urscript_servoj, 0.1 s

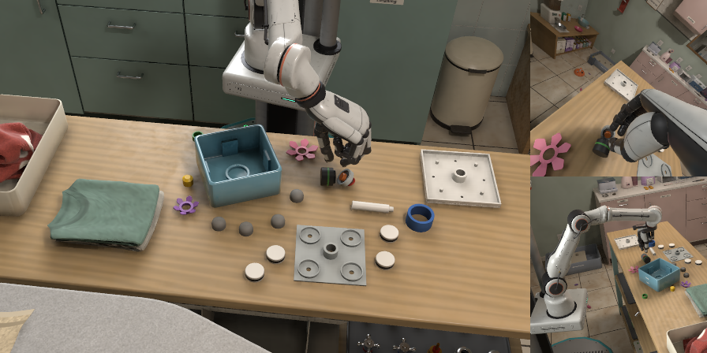R joints -21 27 78 10 89 -120, 566 333 93, 1 -4 -100, -28 96 -4, 12, tips 22 50 177, 34 83 178, 9 84 178, -14 57 94, -30 56 84. Torso joints 397. Camera 1607 500 1087, -66 -22 -72, -32 95 1
servoj([-0.3738, 0.4669, 1.3602, 0.1701, 1.5580, -2.1024])
rq_move(232)
set_thumb([0.022, 0.050, 0.177])
set_index([0.034, 0.083, 0.178])
set_middle([0.009, 0.084, 0.178])
set_ring([-0.014, 0.057, 0.094])
set_little([-0.030, 0.056, 0.084])
set_torso([0.397])

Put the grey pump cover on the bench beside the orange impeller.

servoj([-0.3746, 0.4676, 1.3587, 0.1688, 1.5600, -2.1017])
set_thumb([0.021, 0.049, 0.177])
set_index([0.034, 0.085, 0.179])
set_ring([-0.014, 0.056, 0.093])
